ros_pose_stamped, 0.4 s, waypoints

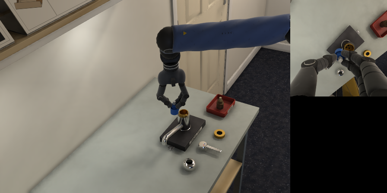R 840 -206 1050, 0 0 -100, -48 -88 0, 11, tips 0 -16 175, 15 16 177, -15 18 177. Camera -25 416 1896, 70 -39 -60, -56 -82 -10
pose: {position: {x: 0.8404, y: -0.2059, z: 1.0499}, orientation: {x: -0.969, y: 0.248, z: -0.001, w: 0.001}}
gripper: {position: 0.0105}
thumb: {thumb_x: 0.0000, thumb_y: -0.0160, thumb_z: 0.1754}
index: {index_x: 0.0152, index_y: 0.0164, index_z: 0.1772}
middle: {middle_x: -0.0152, middle_y: 0.0177, middle_z: 0.1774}

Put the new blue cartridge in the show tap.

pose: {position: {x: 0.8342, y: -0.2498, z: 1.0471}, orientation: {x: -0.949, y: 0.315, z: 0.000, w: 0.001}}
gripper: {position: 0.0000}
thumb: {thumb_x: 0.0000, thumb_y: 0.0041, thumb_z: 0.1658}
index: {index_x: 0.0152, index_y: -0.0003, index_z: 0.1704}
middle: {middle_x: -0.0152, middle_y: 0.0015, middle_z: 0.1711}
